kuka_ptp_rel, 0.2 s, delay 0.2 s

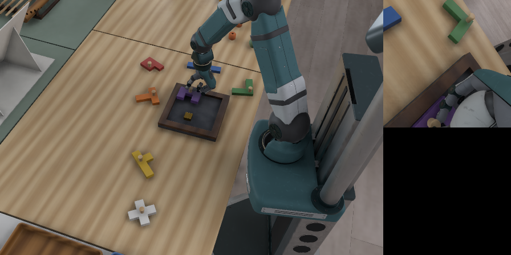R joints 49 28 119 40 135, 348 -308 45, 53 4 -85, -85 10 -52, 9, tips 22 16 125, 21 40 114, 5 40 64. Torso joints 575. Base. Camera 297 764 1151, 3 -63 -78, -99 -10 4

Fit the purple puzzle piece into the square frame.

PTP_REL {A1 0.02, A2 0.35, A3 -0.05, A4 -0.29, A5 -0.02}
GRIP(0.0)
